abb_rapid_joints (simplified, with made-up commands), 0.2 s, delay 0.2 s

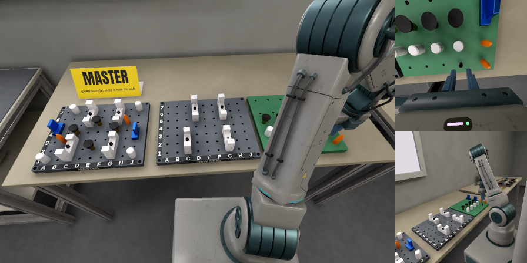R joints 9 29 -48 112 28 51 -74, 374 -331 100, 1 0 -100, 5 -100 0, 24. Torso joints 493. Base. Head -1 54. Camera -4 149 645, 58 -1 -81, -1 -100 0
MoveAbsJ [8.8,28.6,-47.8,111.6,27.6,51.3,-73.8], v10, fine, tool0;
g_MoveTo 24.4;
Set_torso [493.5];
Set_base [0.0,0.0,0.0];
Set_head [-0.8,54.5];

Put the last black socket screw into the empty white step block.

MoveAbsJ [11.7,31.7,-44.3,113.6,31.0,46.5,-76.6], v150, fine, tool0;
Set_head [-1.0,54.4];
